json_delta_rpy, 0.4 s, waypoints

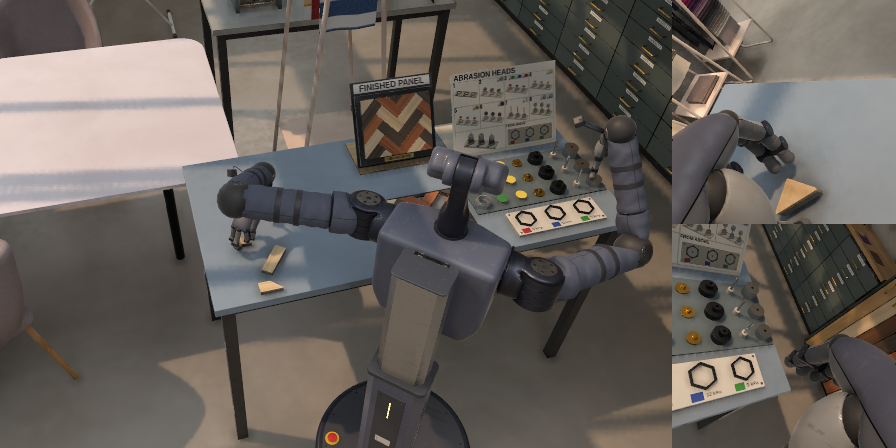R 571 -254 361, 0 0 -100, 100 0 0, 96, tips 15 -12 123, 21 106 124, 4 106 125, -13 107 122, -28 104 102. L 85 624 26, 0 0 -100, 100 1 0, 47, tips 15 -16 124, 24 -78 126, 6 -78 125, -10 -40 66, -21 -39 60. Base. Camera -1034 -210 1530, 63 29 -72, 47 -88 5

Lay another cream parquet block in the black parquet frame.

{"right": {"position": {"x": 0.2, "y": 0.0, "z": -0.1}, "thumb": {"thumb_x": 0.0, "thumb_y": 0.1, "thumb_z": 0.0}}, "left": {"position": {"x": 0.1, "y": 0.1, "z": -5.7}, "rotation": {"roll": 0.0, "pitch": 0.0, "yaw": -0.6}, "grip": 0.50, "thumb": {"thumb_x": -0.1, "thumb_y": -0.1, "thumb_z": 0.0}, "index": {"index_x": 0.0, "index_y": -0.2, "index_z": 0.0}, "middle": {"middle_x": 0.0, "middle_y": -0.8, "middle_z": 0.0}, "ring": {"ring_x": 0.0, "ring_y": 0.0, "ring_z": 0.1}, "little": {"little_x": 0.1, "little_y": 0.0, "little_z": 0.1}}}
